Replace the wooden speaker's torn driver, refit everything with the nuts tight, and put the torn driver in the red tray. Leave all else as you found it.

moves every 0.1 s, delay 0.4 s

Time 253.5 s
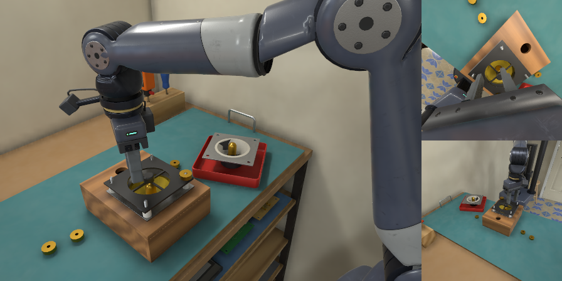C532 R459590366500600500458500591040e534517336

R477539493500486501500
R487542495500486501500
R495534498500486501500
R499522500500487501500
R501511500500491501500
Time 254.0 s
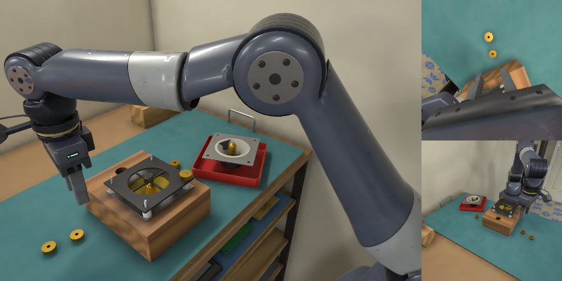C532 R436600359501600500435500576040e515531336

hold
hold
hold
hold
R501506501
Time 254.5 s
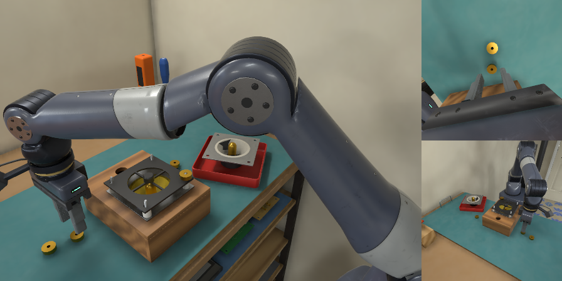C532 R433614358500600500420500560040e512534336

R501513501
R501517501
R501517501
R501513500
R501507500
R501503500
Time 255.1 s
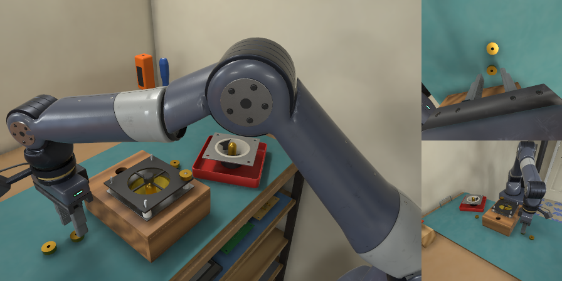C532 R433618358500600500420500560040e511535337

hold
R501500500
R501500500500500500460
hold
hold
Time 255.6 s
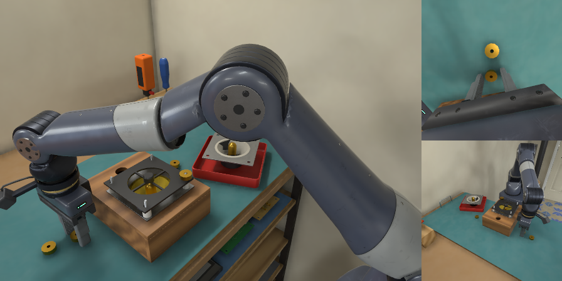C532 R433623358500600500420500560040e510536337

hold
hold
hold
R502497500500499500500
R502489500500492500500
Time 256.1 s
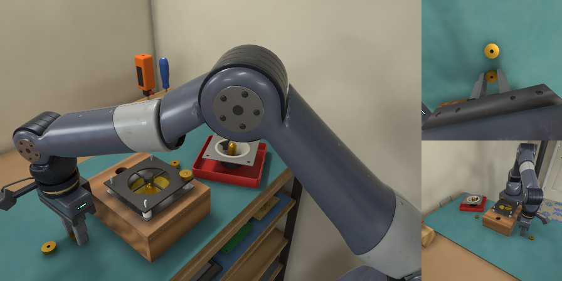C532 R433624358500600500420500560025e510537337

R501478500500485500500
R501467500500481500500
R501460500499480500500
R501463500499480500500
R501471500500482500500
R502485499500489500500
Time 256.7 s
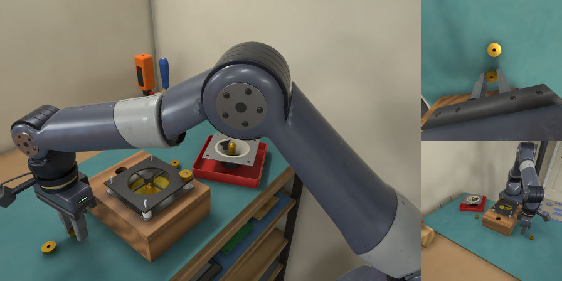C532 R433617358500600500412500548024e512534337

hold
R501499500
hold
R501497501500499500500
R503487502500492500500
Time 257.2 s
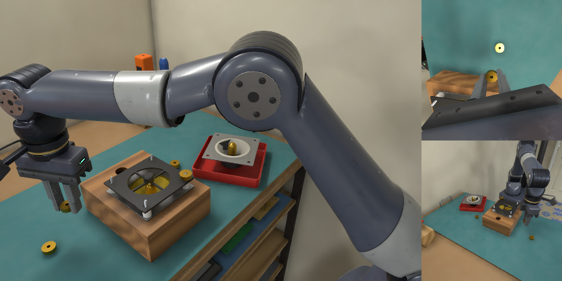C532 R433604358500600500402500521024e514532336

R506475504500484501500
R514468511500481501500
R522468518500481500500
R528478524500481500500
R531488527500480500500
R525496521500481500500
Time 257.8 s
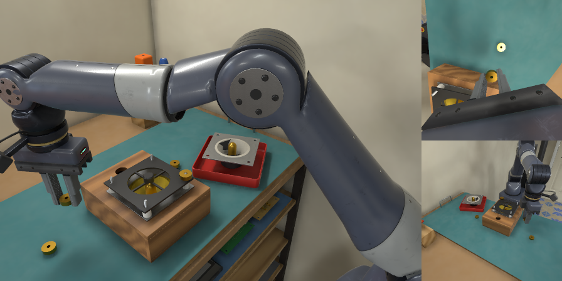C532 R435597360500600500400500505024e517529337

R517499514500480499500
R509500507500478499500
R503500502500474500500
R501499500500465501500
R501499500500458501500
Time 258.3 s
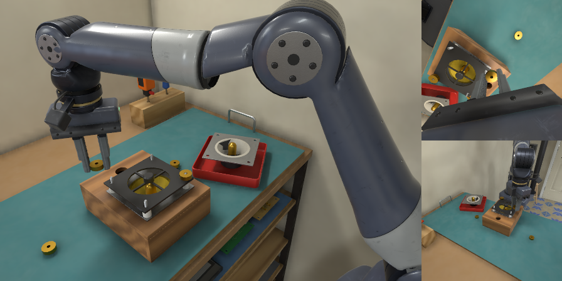C532 R448589371500600500405499469024e526523340

R502499500500455500500
R502499500500454500500
R501499500500453500500
R501499500500454500500
R501499500500453500500
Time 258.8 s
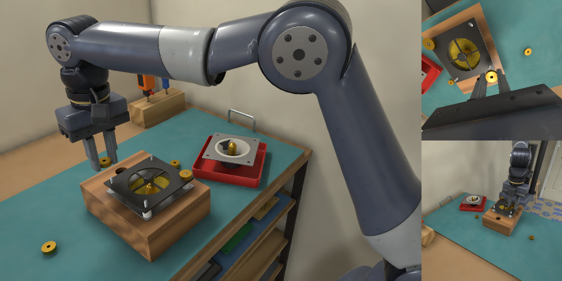C532 R449589372500600500441500419024e527523340

R501499500500455501500
R502499500500464501500
R502499500500476500500
R501499500500488500500
hold
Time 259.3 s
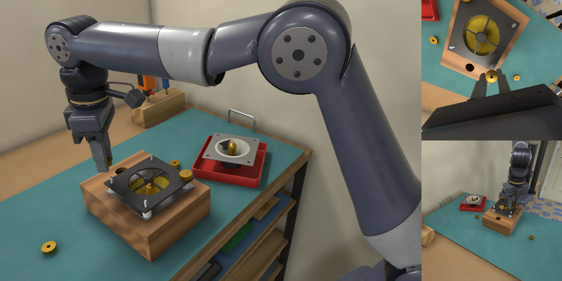C532 R449589372500600500524500403024e527523340

hold
R502499500
hold
hold
R504506500
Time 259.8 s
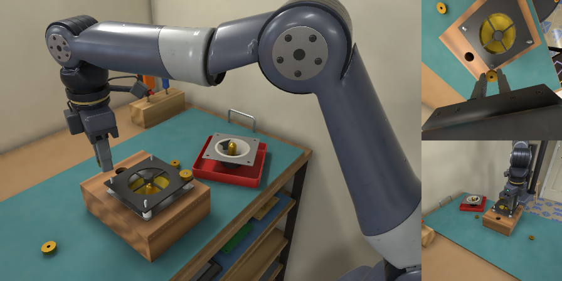C532 R449589372500600500552500415024e527522340

R506513500
R505514500
R503512500
R502509500
R501505500
R501505500
R501506500
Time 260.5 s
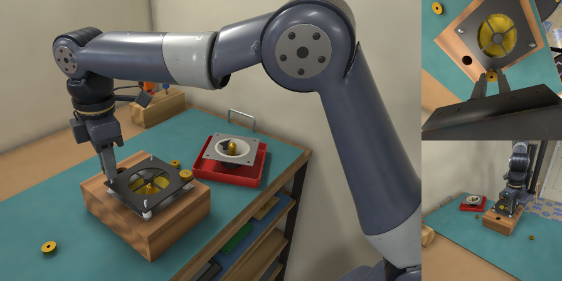C532 R450595372500600500552500415024e527522340

R501505500
R501503500
hold
hold
R501500500500512500500
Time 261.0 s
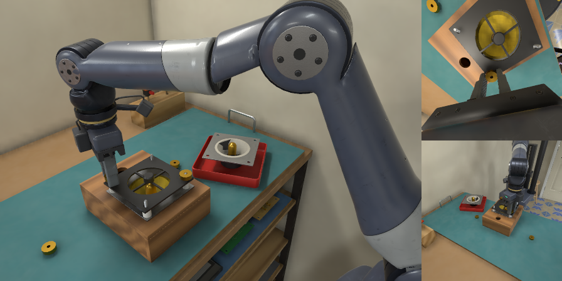C532 R450599372500600500552500415024e527523340

R501500500500526500500
R501500501500539500500
R502501501500548500500
R502501500500551500500
R502501500500551500500
R502501500500553500500
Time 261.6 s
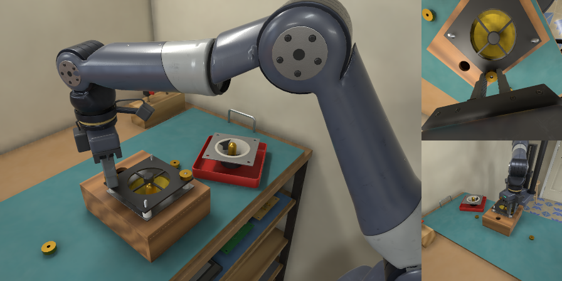C532 R450599372500600500528500404024e527523340

R502500500500552499500
R502501500500552499500
R502501500500551500500
R502500500500552500500
R502500499500553499500
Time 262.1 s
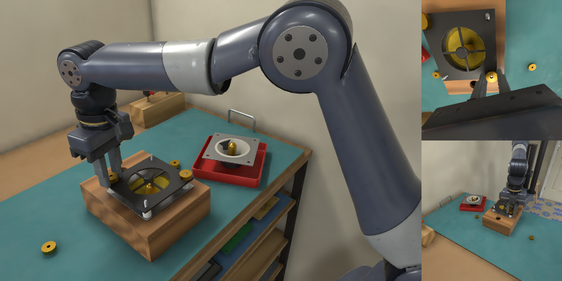C532 R450599373500600500437500422024e527523340

R502500499500553499500
R502500499500551499500
R502500499500551499500
R501500499500552499500
R501500499500553500500
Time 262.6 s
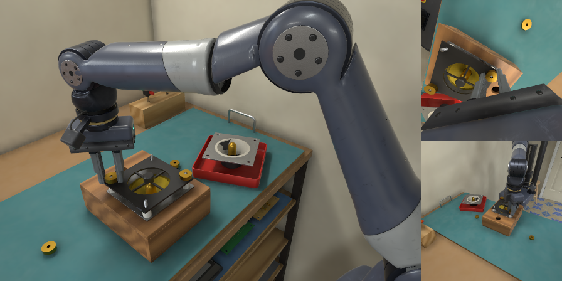C532 R451599373500600500400500508024e527522340

R501500499500552500500
R501500499500552500500
R501500499500549500500
R501500499500540500500
R501501499500527500514
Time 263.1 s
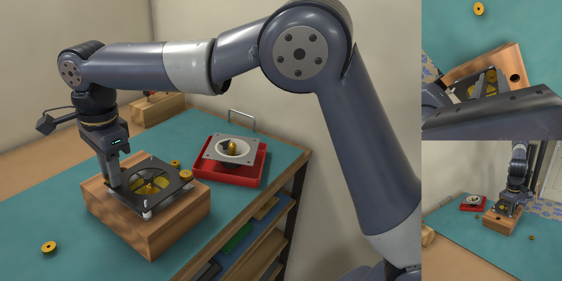C532 R451599372500600500451500587024e527522340

R501500499500514500508
hold
R501499501
R501499501500498500500
R501499500500487500500
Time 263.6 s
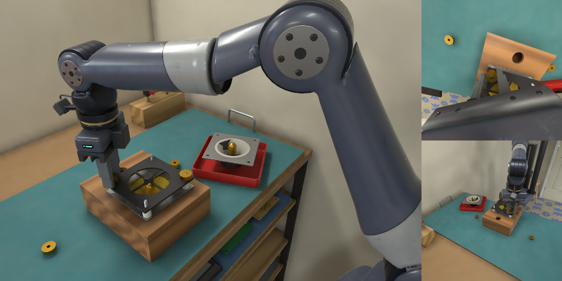C532 R451599372500600500519500598030e527522340

R501499500500473500500
R501499500500460500500
R501498500500450501500
R501498500500446501500
R501498501500446500500
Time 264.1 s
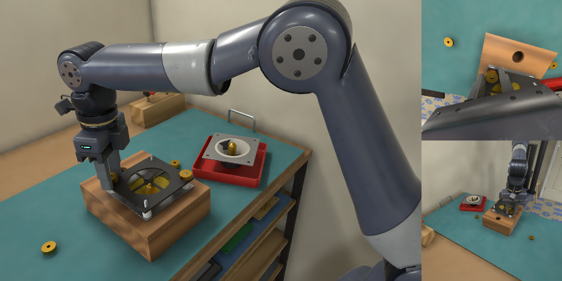C532 R451599372500600500507500600032e527523340

R501499501500447500500
R501499500499446500500
R502499500499445500500
R502499500500446501500
R501499500500446501500
